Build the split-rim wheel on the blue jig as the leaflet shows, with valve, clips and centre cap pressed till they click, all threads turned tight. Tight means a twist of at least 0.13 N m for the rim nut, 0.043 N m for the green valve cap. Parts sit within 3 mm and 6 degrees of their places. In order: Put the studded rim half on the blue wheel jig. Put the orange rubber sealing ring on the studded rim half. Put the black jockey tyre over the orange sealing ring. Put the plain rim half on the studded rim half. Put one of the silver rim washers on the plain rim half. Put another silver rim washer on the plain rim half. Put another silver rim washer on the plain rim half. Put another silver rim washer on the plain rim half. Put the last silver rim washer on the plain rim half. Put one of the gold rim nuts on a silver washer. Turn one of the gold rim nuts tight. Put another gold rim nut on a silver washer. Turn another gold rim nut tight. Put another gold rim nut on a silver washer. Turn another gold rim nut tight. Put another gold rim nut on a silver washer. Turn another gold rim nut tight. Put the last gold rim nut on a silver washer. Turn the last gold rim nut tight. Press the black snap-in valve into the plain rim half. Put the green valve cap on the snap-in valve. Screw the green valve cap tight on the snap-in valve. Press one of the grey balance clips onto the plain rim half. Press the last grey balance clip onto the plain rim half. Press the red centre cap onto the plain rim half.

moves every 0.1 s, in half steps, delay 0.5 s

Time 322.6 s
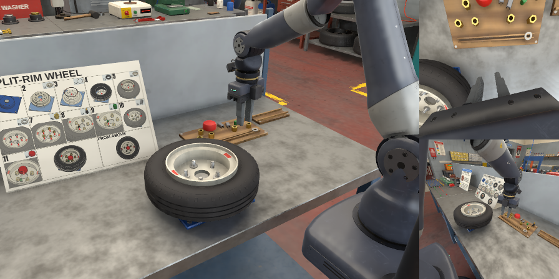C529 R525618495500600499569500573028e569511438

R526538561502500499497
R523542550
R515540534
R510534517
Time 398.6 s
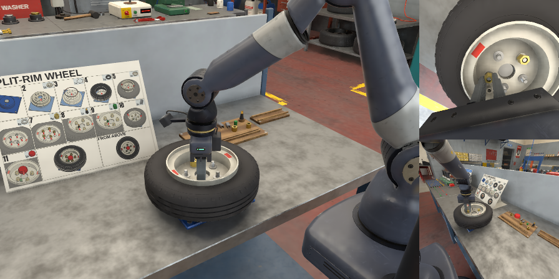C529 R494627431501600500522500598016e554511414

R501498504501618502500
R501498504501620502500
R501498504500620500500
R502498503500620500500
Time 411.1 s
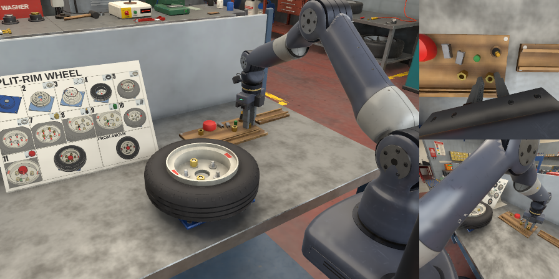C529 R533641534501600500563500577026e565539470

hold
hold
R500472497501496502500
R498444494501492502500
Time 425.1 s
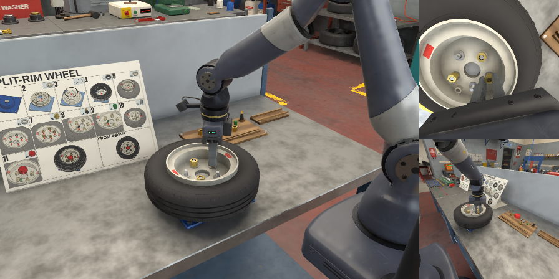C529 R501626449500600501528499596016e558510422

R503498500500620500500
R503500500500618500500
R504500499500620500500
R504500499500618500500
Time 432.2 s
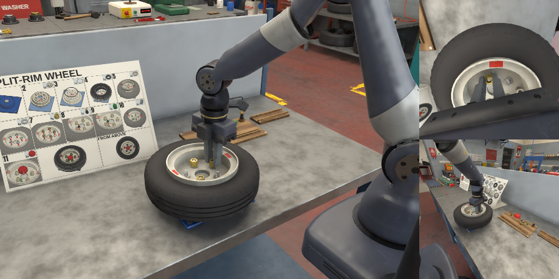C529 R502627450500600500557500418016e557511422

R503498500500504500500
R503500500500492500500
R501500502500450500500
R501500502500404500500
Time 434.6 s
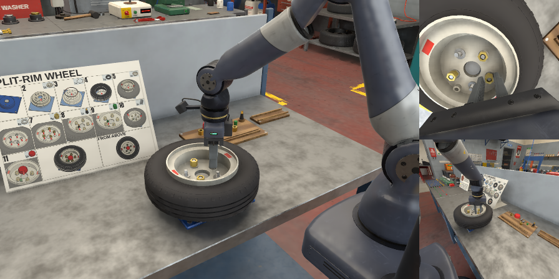C529 R501627449500600500490500599023e557511422

R503498500500380500500
R503498500500388500488
R503498500500430500500
R503498500500474503500
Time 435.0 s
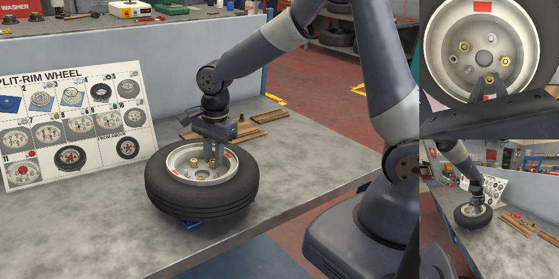C529 R502627449500600500416500554023e557511422

hold
R503498500500502500500
R503498500500502500493
hold
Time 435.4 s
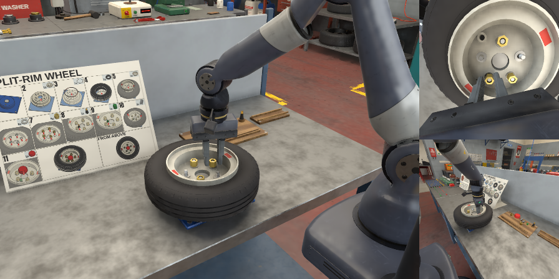C529 R502627449500600500407500464017e557511422

R503498500500500500500
hold
R503498500500508500500
R503498500500550500500
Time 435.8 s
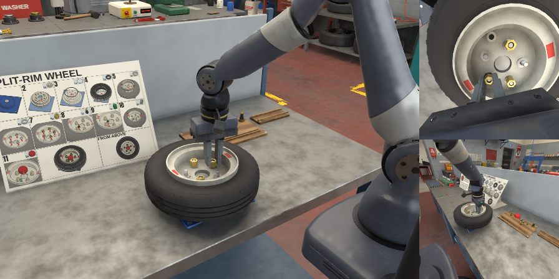C529 R502627449499600500409499460017e557511422

R503498500500594500500
R503498500500614500500
R503498500500620500500
R503498500499618498500
R504498499500620500500
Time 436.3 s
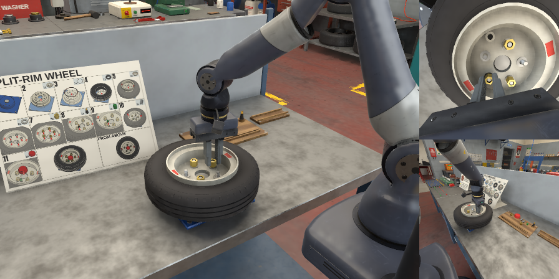C529 R502627449499600500403499475016e557510422

R504498499500620500500
R504498499500618500500
R504498499499618498500
R504498499497620500500
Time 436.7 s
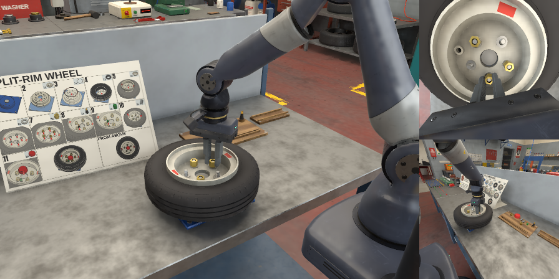C529 R501627449500600500413499549016e557511422

R504498499498620501500
R504498499500620500500
R504498499500618500500
R504498499500618500500
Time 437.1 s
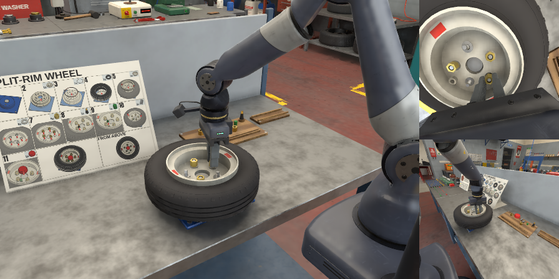C529 R501627449500600501495499600016e557511422

R504498499499618498500
R504498499500620500500
R504498499500618500500
R503498498500618500500
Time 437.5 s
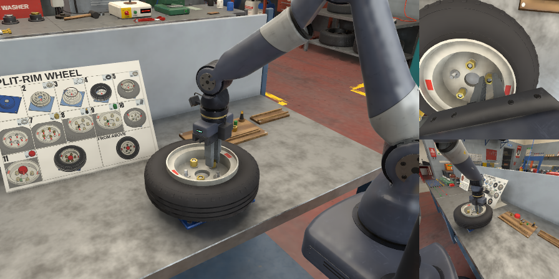C529 R501627450500600500575500566016e557511422

R503498498498620501500
R503498498498620501500
R503498498500618500500
R503500498500618500500
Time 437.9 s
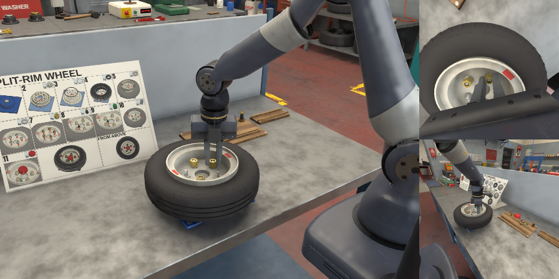C529 R501627450500600500600500493016e557511422

R503500498500620500500
R502500499500610500514
R502500499500570500507
R503498500500526500500
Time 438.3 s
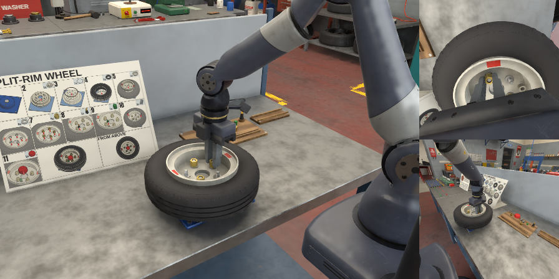C529 R502627450500600500557500418016e557511422

R503498500
R503498500498492501500
R502500499498450501500
R502500499500404500500
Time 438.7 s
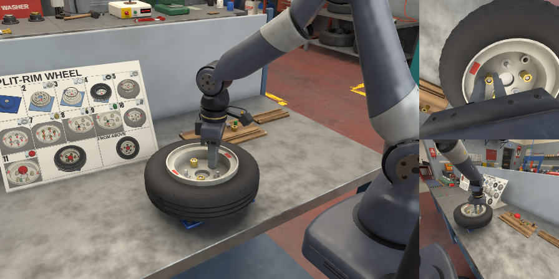C529 R502627450500600500475500403023e557511422

R502500499500384500500
R503498500500382500500
R503498500501382502500
R502498499501380502500
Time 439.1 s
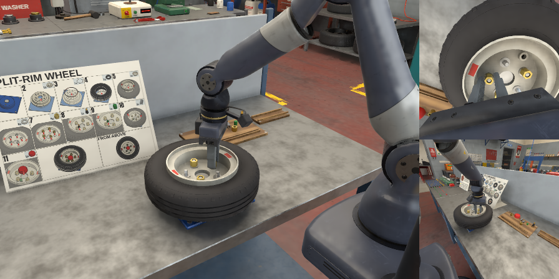C529 R502627450500600499480499402023e557511422

R502498499500380500500
R501498502500380500500
R501498502500382500500
R503498500500382500500
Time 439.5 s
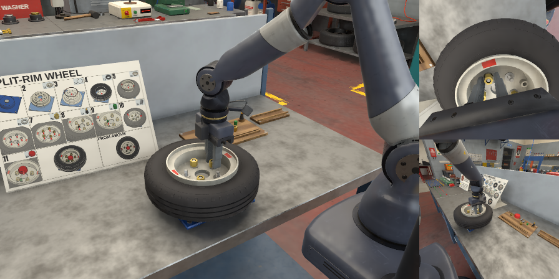C529 R502627450500600500561500421023e557511422

R503498500500380500500
R503498500500380500500
R503498500500382500500
R503498500500382500500
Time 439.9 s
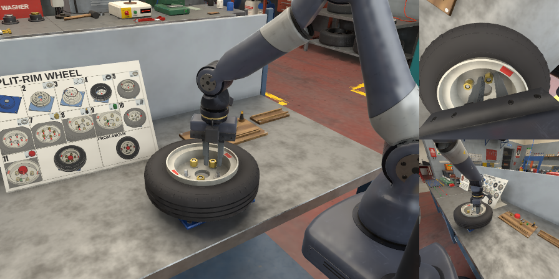C529 R501627450500600500600500499023e557511422

R502498499500382500500
R502498499500380500500
R503500500500380500500
R503500500500380500500
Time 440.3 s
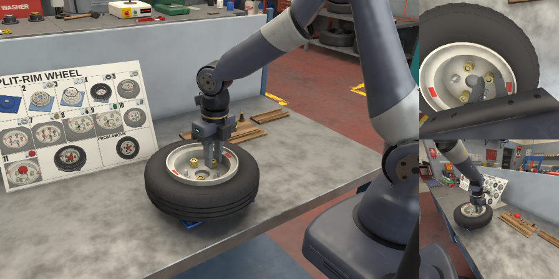C529 R501627449500600500563500578023e557511422

R501498502500380500500
R501498502501380502500
R504500502501380502500
R504498499500382500500
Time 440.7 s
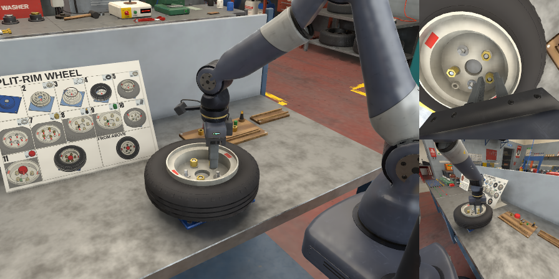C529 R501627449500600500479500598023e557511422

R502498499500382500500
R500500500500390500484
R503500500500430500500
R503498500500476500500
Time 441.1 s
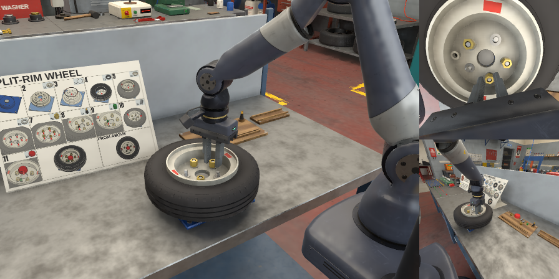C529 R502627449500600500410499544023e557511422

hold
hold
hold
R504498499500548500500
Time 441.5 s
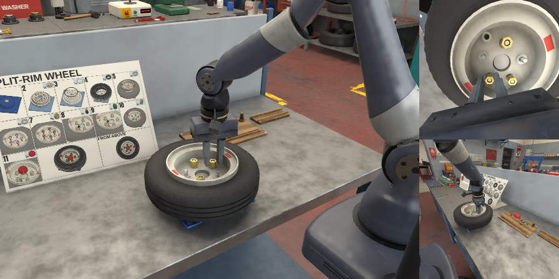C529 R502627449500600500407500464019e557511422

R504498499500596500500
R504498499500616500500
R504498499500616500500
R504498499500616500500
R504498499500616500500
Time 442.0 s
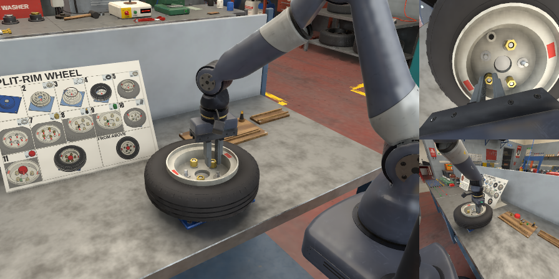C529 R502627449500600500409500460016e557511422

R504498499500616500500
R504498499500616500500
R504498499500618500500
R504498499500616500500
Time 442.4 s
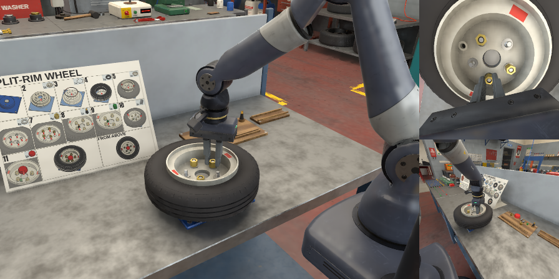C529 R501627449500600500406500535016e557511422

R506498498500616500500
R506498498500616500500
R504498499498618501500
R504498499498618501500
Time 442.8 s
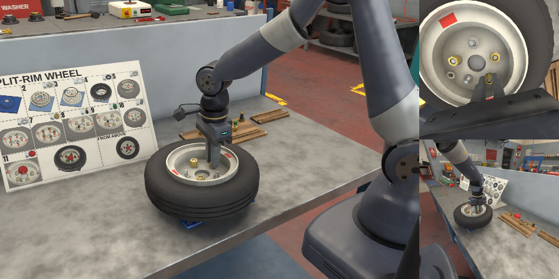C529 R501627449500600501476499597016e557511422

R504498499500616500500
R504498499499614498500
R503500500498616501500
R503500500500616500500
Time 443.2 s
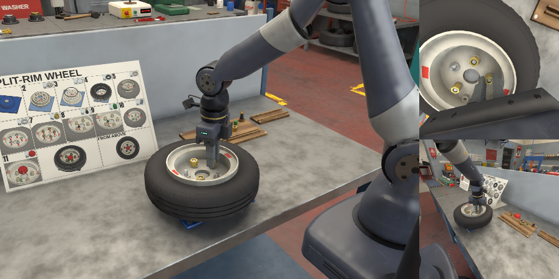C529 R501627450500600501548499588016e557511422

R503500500500614500500
R503500500500606500500
R502500499500568500500
R502500499500526500500
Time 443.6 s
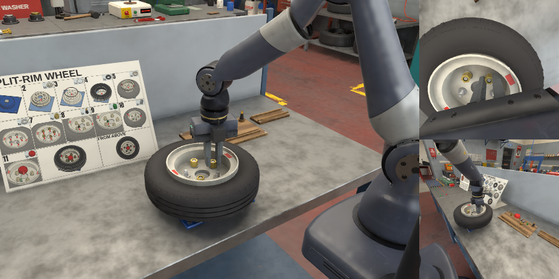C529 R501627450500600500598500519016e557511422

hold
hold
R503500500500500500514
R503500500500500500506
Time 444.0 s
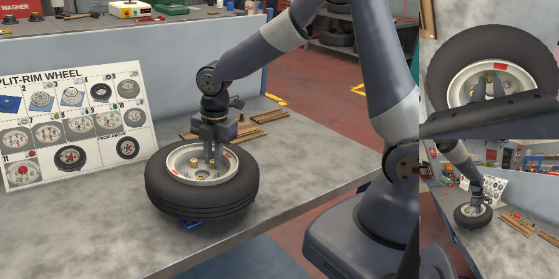C529 R502627450500600500580500440018e557511422

hold
hold
hold
hold
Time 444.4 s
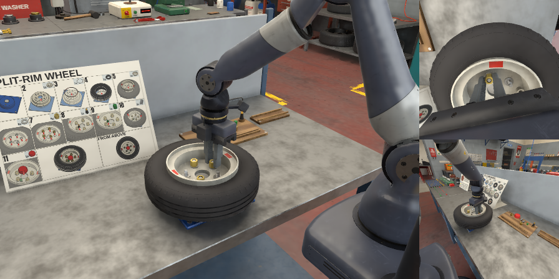C529 R502627450500600500573500432018e557511422

R503474500
R504452505
R506450518498492501500
R509460536498484501500
R513476560500472500500
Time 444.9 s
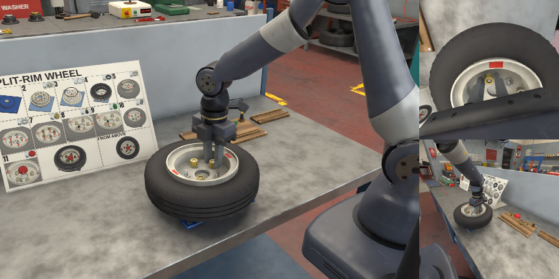C529 R502627450500600500573499432024e557511422

R517490580500462500500
R523496590500458500500
R527494595501456502504
R526492598503454500500
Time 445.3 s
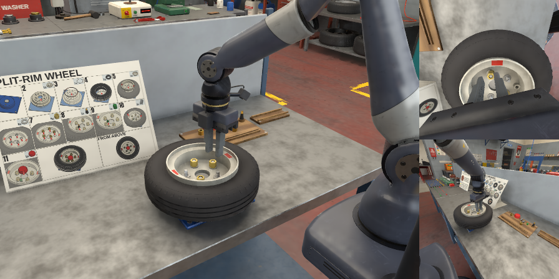C529 R502619453500600499576499435024e561509421

R525494599502454499500
R525500599500456500497
R525506596500458500500
R524508592502458499500
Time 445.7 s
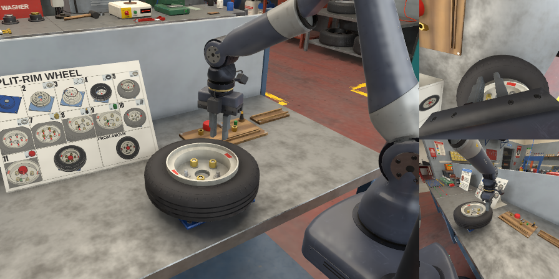C529 R506616470500600499591500458024e562510427

R522508589503460500500
R522512586501460502500
R521516582500462500500
R519520576502466499500
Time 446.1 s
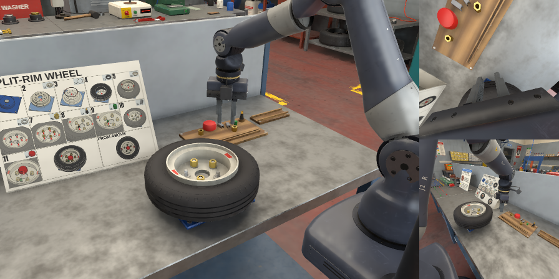C529 R511616492500600499600500491025e563514438

R515526569503468500505
R512538559501472502500
R512546549500478500500
R509546528500486500497
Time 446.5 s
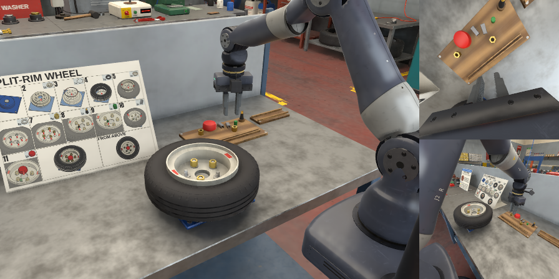C529 R516619511500600499598500521025e562521449

R506538511501494502500
R503522500
hold
R500498500502500499500
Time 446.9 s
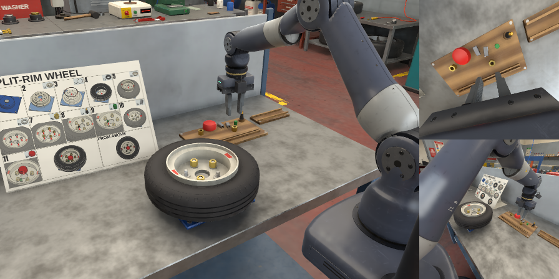C529 R519626525500600499590500543030e561530460

hold
hold
hold
hold
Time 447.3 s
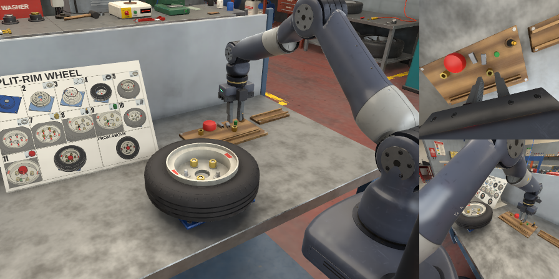C529 R520633528500600500588500547027e560535464

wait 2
R503508498
R503518498
R503520498
R503516498500498500500
R503514498
R503516500
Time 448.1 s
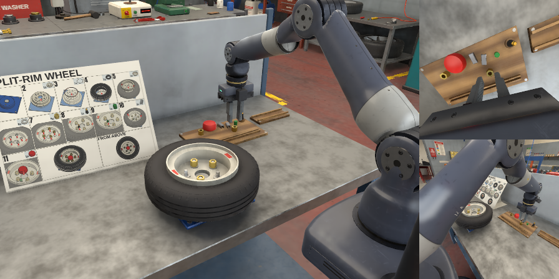C529 R520633528500600500588500547027e560536464

R501516502
R500514500
hold
R502502499
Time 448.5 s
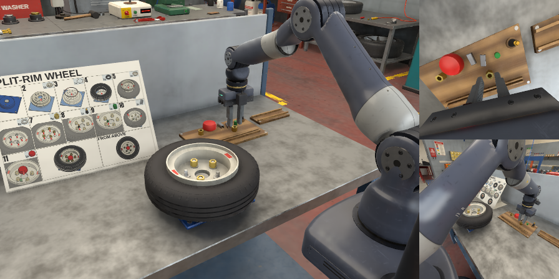C529 R520637528501600500588500547027e559537465

R502498499500500500473
hold
R502498499
hold
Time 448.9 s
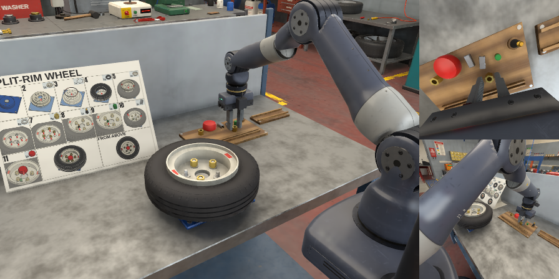C529 R520640528501600500588499548027e559539466

hold
hold
R500472497500498500500
R498442494500492500500
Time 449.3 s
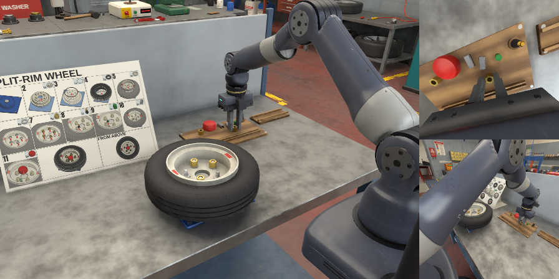C529 R520641528501600500588499548018e559539466

R490420473501468502500
R483418450500442500500
R475428434500422500500
R471444425498410501500
R471462419498406501500
